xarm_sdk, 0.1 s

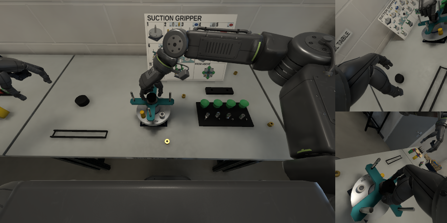R 420 59 134, 1 -2 -100, -33 94 -2, 28, tips 12 12 104, 13 68 105, 6 36 54, -8 34 49, -19 34 45. L 381 400 222, 0 0 -100, -91 42 0, 64, tips 12 -1 105, 20 -78 105, 5 -78 105, -9 -34 56, -18 -33 50. Base. Head 0 57. Camera 123 1 494, 54 0 -84, 0 -100 0
right.set_servo_cartesian([420.1, 59.5, 134.3, -178.7, 0.3, -160.8])
right.set_gripper_position(291)
right.move_thumb(11.6, 11.5, 104.4)
right.move_index(13.0, 67.6, 105.2)
right.move_middle(5.6, 36.0, 54.5)
right.move_ring(-8.0, 33.5, 49.3)
right.move_little(-18.5, 34.4, 44.7)
left.set_servo_cartesian([380.7, 399.7, 221.7, 180.0, 0.0, -114.9])
left.set_gripper_position(676)
left.move_thumb(12.4, -1.2, 104.6)
left.move_index(19.5, -77.9, 105.3)
left.move_middle(4.9, -77.8, 105.4)
left.move_ring(-8.6, -34.1, 55.5)
left.move_little(-18.0, -32.6, 49.9)
base.move(0.0, 0.0, 0.0)
head.move(0.1, 57.2)

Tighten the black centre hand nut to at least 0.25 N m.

right.set_servo_cartesian([418.1, 61.3, 135.6, -180.2, 0.0, -144.7])
right.move_thumb(11.8, 12.0, 104.4)
right.move_index(12.9, 67.2, 104.7)
right.move_middle(5.6, 36.0, 58.9)
right.move_ring(-8.0, 33.6, 51.7)
right.move_little(-17.5, 33.4, 48.4)
left.set_servo_cartesian([380.8, 400.0, 221.6, 180.0, -0.1, -115.0])
left.set_gripper_position(681)
left.move_thumb(12.4, -0.8, 104.6)
left.move_index(19.5, -78.3, 105.3)
left.move_middle(4.9, -77.6, 105.4)
left.move_ring(-8.6, -34.1, 55.6)
left.move_little(-17.8, -32.5, 49.9)
base.move(0.1, -0.1, 0.0)
